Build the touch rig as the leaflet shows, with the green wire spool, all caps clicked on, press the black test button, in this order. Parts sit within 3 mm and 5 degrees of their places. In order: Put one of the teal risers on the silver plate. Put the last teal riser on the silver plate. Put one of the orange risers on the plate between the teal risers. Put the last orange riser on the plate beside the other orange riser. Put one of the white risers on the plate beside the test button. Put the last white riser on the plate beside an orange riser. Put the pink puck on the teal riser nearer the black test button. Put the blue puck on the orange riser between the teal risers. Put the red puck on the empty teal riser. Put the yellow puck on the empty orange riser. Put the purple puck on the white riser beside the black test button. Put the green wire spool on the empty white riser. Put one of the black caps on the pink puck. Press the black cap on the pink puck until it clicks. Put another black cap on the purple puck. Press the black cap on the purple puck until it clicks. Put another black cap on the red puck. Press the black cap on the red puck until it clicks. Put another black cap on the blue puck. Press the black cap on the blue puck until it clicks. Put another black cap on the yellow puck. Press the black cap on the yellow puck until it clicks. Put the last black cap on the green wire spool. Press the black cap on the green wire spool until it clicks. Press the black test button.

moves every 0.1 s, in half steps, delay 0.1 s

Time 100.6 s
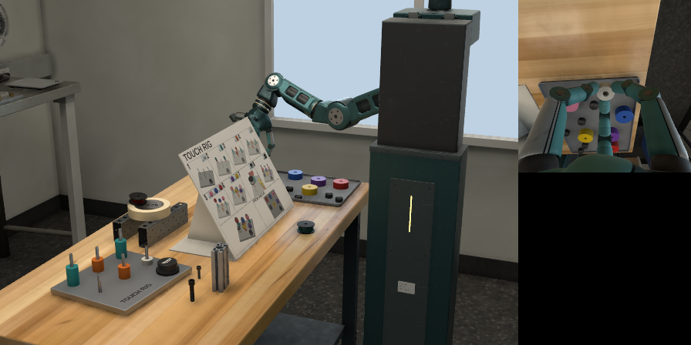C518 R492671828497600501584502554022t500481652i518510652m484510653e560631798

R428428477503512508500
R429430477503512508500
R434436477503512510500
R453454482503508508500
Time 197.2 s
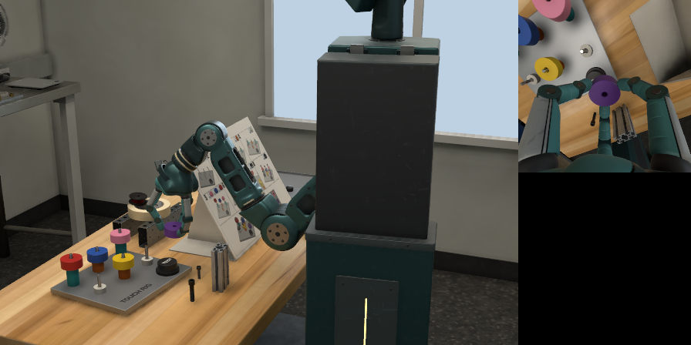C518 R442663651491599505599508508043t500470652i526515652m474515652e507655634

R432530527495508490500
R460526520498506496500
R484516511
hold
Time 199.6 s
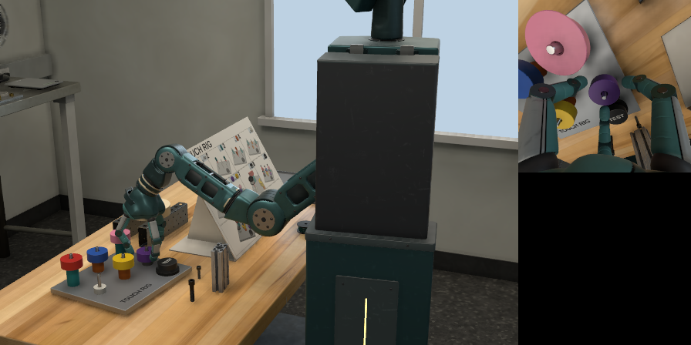C518 R426680657500600500600500501060t500461652i533519652m467519653e501649636

R545446483502490508500
R573446476505486515500
R589448477507484519500
R596452481507484519500
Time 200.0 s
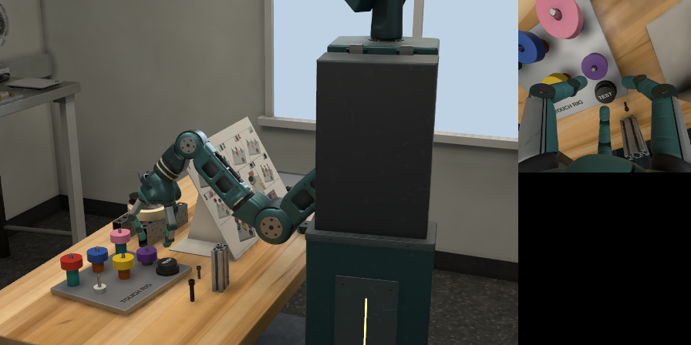C518 R437668653491600503599509509060t500461652i533519652m467519652e505654636

R597454491509488517500
R595454506510492518500
R592454523510500518500
R586456540509508517500
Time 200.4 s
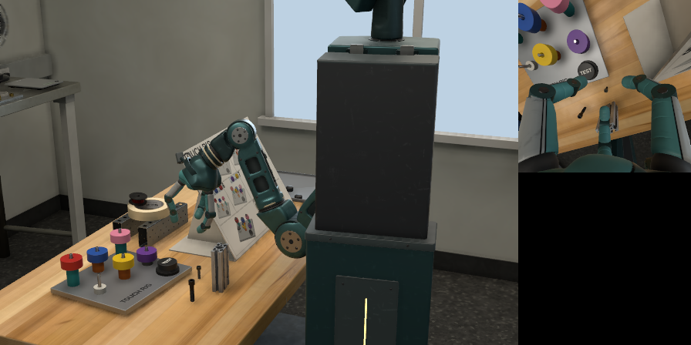C518 R457658652475596509596523518060t500461652i533519652m467519652e517662635

R576460560506518513500
R566468573505526508500
R558480582502532504500
R554492584499536502500
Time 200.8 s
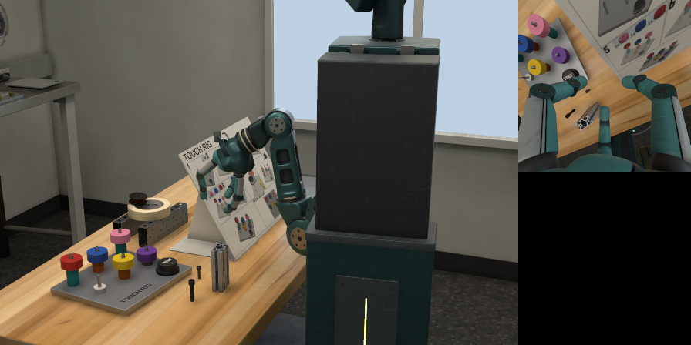C518 R473650666468593518595532505060t500461652i533519652m467519652e524664642

R555504583497536498500
R557516579494536494500
R562526575491534492500
R568532569489532491500
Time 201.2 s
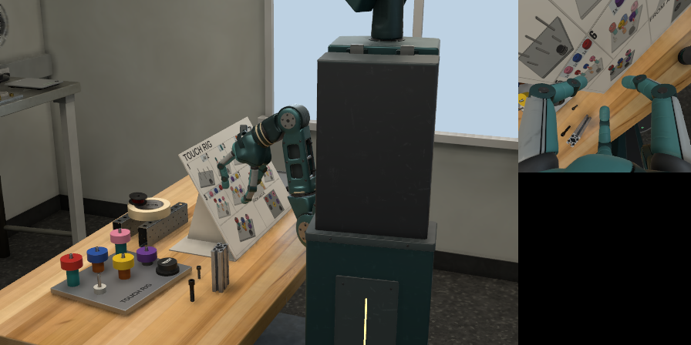C518 R485651684475594522593529479060t500461652i533519652m467519652e530664649

R573536565488530488500
R578540561488528488500
R578540557487524487500
R579540555487522487500
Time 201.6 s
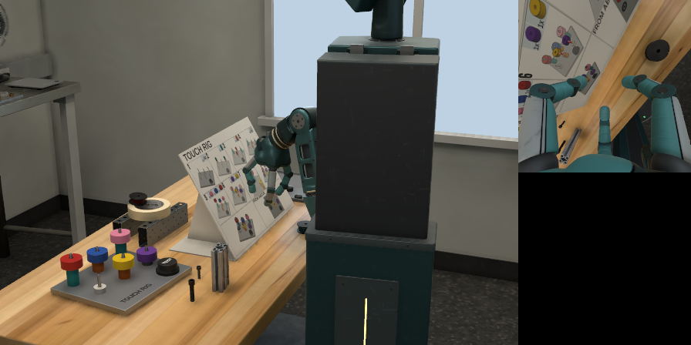C518 R502660697487598517588519456060t500461652i533519652m467519652e539665653

R581538556486518489500
R581540556486516489500
R576540555485512491500
R563540550486508492500
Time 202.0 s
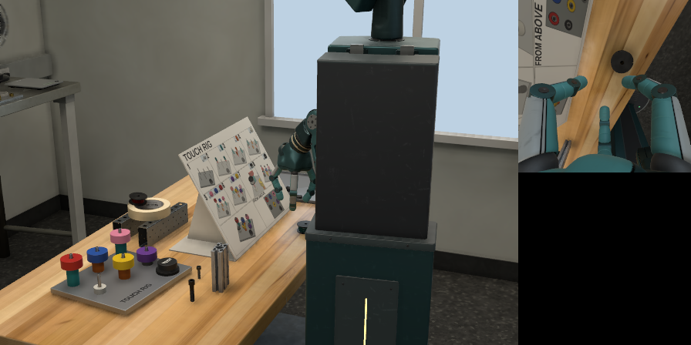C518 R519669709497600506582506444060t500461652i533519652m467519652e547665657

R544536536491504495500
R523528521497502498500
R509514508
hold
